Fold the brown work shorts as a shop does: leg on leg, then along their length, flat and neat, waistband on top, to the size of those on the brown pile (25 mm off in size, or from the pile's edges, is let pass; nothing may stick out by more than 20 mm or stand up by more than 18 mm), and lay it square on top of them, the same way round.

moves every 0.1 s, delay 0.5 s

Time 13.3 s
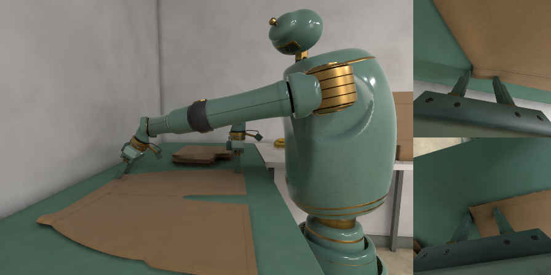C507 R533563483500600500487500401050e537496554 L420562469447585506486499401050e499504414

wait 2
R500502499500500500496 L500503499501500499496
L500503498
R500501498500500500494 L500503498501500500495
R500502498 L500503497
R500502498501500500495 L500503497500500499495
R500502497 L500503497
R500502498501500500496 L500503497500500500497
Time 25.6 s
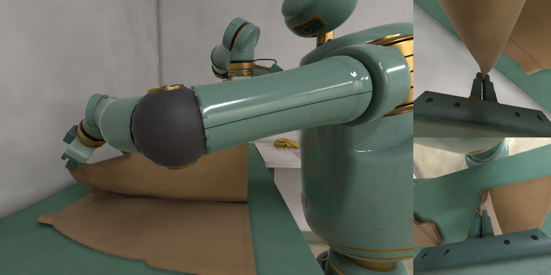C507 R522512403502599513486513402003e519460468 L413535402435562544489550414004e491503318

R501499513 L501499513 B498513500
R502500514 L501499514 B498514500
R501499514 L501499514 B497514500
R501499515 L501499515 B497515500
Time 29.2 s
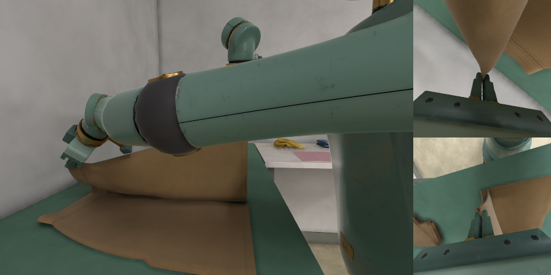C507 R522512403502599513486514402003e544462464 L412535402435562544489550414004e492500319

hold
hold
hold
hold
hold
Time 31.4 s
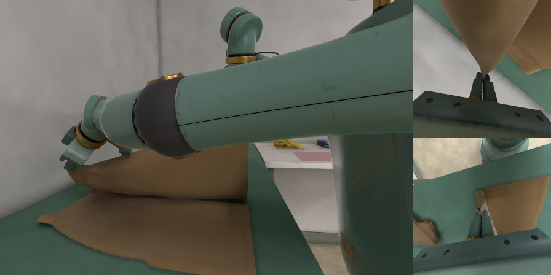C507 R520510392503599516486516402003e534459453 L412536400435562545489551414004e491501317

R498506478 L500504496
R498509477501500500500 L500504495
R498511478 L500504495501500499500
R498513479501500501500 L499505495
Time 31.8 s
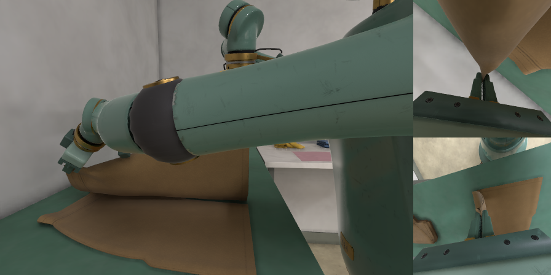C507 R519510384503598517486517403003e528458445 L412537399435561546488551415004e491502316

R499514479 L499506495501501499500
R499514479501499500500 L500506495501501499500
R498515480502499500500 L500506495501501499500
R499516482502500500500e490513479 L499506495
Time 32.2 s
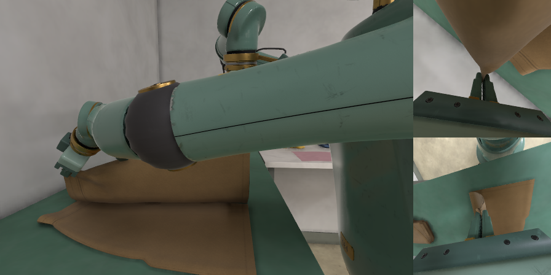C507 R518513375503598519486519403003e522459435 L411539397436561547488552415004e490503314

R499516483501500500500 L499507495501501499500
R499517484501500500500 L499508495501501498500
R499519484502500500500 L500509495
R499520485502500500500 L500508495501500499500
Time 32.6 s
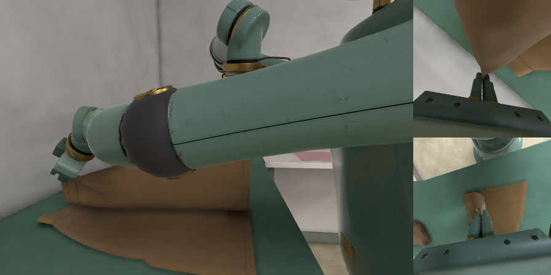C507 R516520366503598521487521403003e517462425 L411542395438562548488553416004e490505311

R499520486502500500500 L499508495501501499500
R499519487 L499508495501501499500
R499519488501500500500 L500509495501500499500
R500519489502500500500 L500507496501500499500
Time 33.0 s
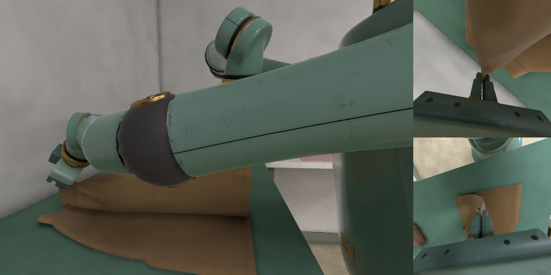C507 R515528359503597523486524404003e514468416 L410546393440563549488554417004e490507310

R500519490502500500500 L499506497501501499500
R500517491502500500500 L499506497501501499500
R500517492 L500507498
R499516493501500500500 L500506497501500499500
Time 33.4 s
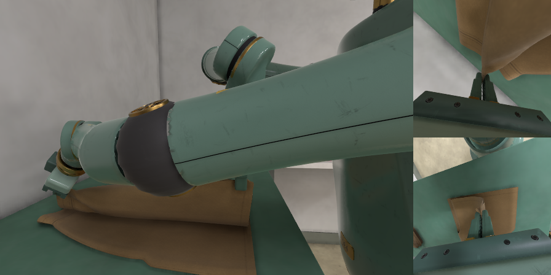C507 R515537353504596526486526405003e512473409 L410550391441563550488555417004e490509308

R500516493502499499500 L500506497
R500515493 L500505498
R500514494501500500500e500512490 L500504498501501499500
R500513496501500500500e500512492 L501504499
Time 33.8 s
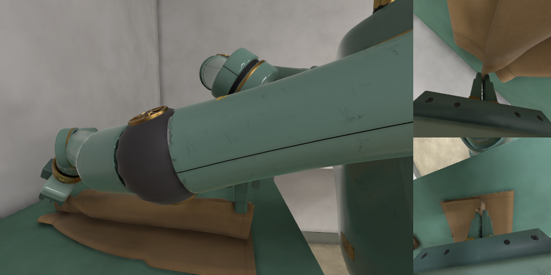C507 R514545349504596529486530405003e511477402 L410553389443564552488556418004e490510308

R500513496501500500500e500510492 L500504499
R501512496501500500500e500508493 L500504499
R501510497501500500500e501507493 L500503499
R501505498501500500500
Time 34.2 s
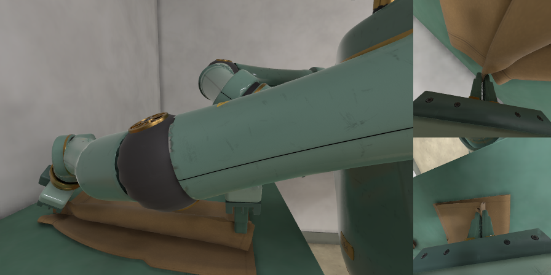C507 R514552346505595532487532406003e511482398 L410556388444564552489557418004e491511308

R501501499 L501500500
hold
hold
hold
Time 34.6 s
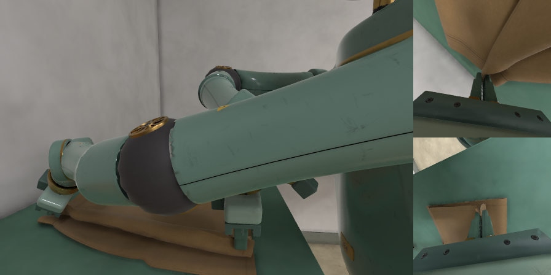C507 R513558344505594533487534407003e511486395 L410558388445565553489557419004e491512308

hold
hold
hold
hold
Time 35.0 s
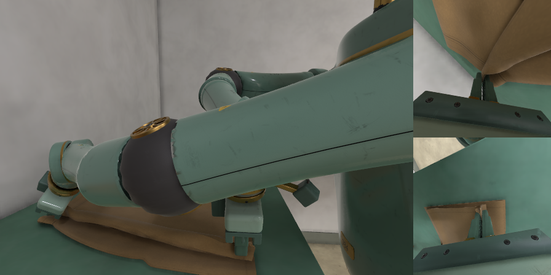C507 R513559344505594534487534407003e511486394 L410558387445564553489557419004e491512308

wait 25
R501495505 L500497501
R502490510499500500500 L500495502
R502487513 L500494503
R502486514499500500500 L500494503
R503484515499500500500 L500493503500499501500
R503482517498500500500 L501492503
R503480519498500500500 L501491504499499501500
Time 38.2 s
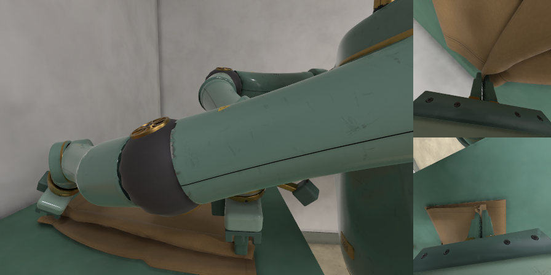C507 R513557345504594533487534407003e511484397 L410558387445564553489557419004e491512308

R503479520498500500500 L500491504
R503479521499500500500 L501491504500499501500
R503478522499501500500 L501491504500499502500
R504477522498501500500e506489528 L501490505
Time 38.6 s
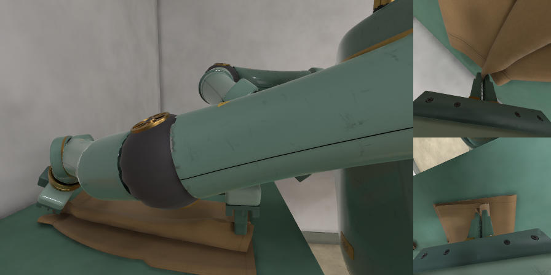C507 R514551351504595531487531406003e511480406 L410555389444564552489557419004e491511309

R504476523498500500500e508488529 L502489506499499502500
R504475523498500500500e510485528 L502490506
R504475523499500500500e511486527 L502490505499499502500
R504476523499500500500 L501490505
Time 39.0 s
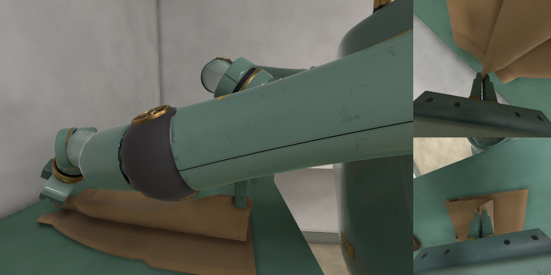C507 R516542360504596527487528405003e512474417 L410552390443564551489556418004e490509310

R503477523498500500500 L501489506500499502500
R504477524 L502489507
R504479523499500500500 L502490507499499502500
R504480522499500500500 L502489507e500491507
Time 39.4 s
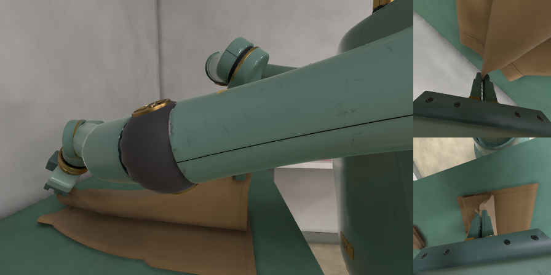C507 R517532370503597524486524404003e517468430 L410548393440563550489555417004e490507311

R504482522499500500500 L502489507500499501500
R504483522499500500500 L502490506500499501500
R504484521 L502490507
R503486518 L501491507499500501500
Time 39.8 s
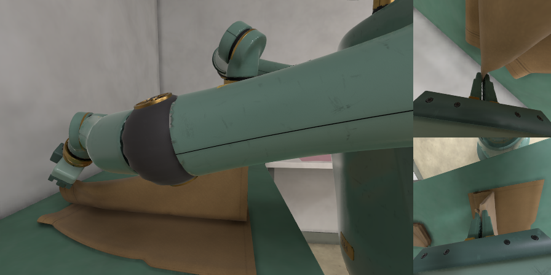C507 R519522380503598521486521403003e524463441 L411543396438562548489554416004e491505313

R503488516500500500500 L501491506
R503489515499501500500 L501492505500499502500
R503491513 L502493505
R502495508500500500500 L501495503
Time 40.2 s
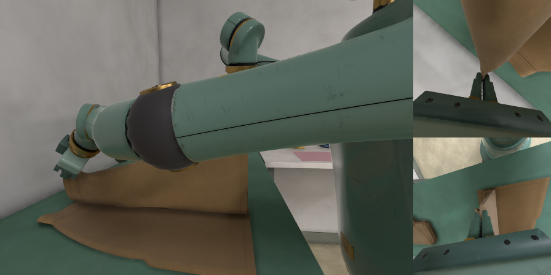C507 R520514390502598518486519403003e532459451 L411539398437561547489553416004e491502316

hold
hold
hold
hold
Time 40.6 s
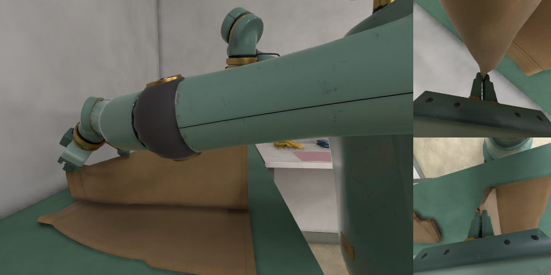C507 R521509397502599517486517403003e539457457 L412536401435561546488552415004e492501318

hold
R501499499
R502498499
hold
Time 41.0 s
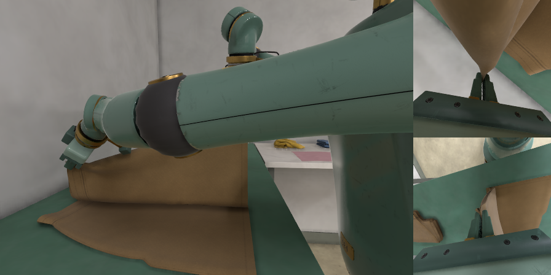C507 R521509398502598517486518403003e539457458 L412535402435561546488552415004e492500319

R501499500
hold
hold
hold
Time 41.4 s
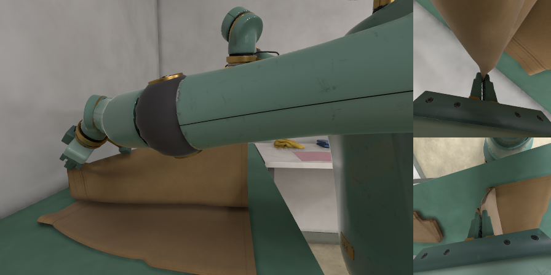C507 R521509398502598517486518403003e539457458 L412535402435561546488552415004e492500319

hold
hold
hold
hold
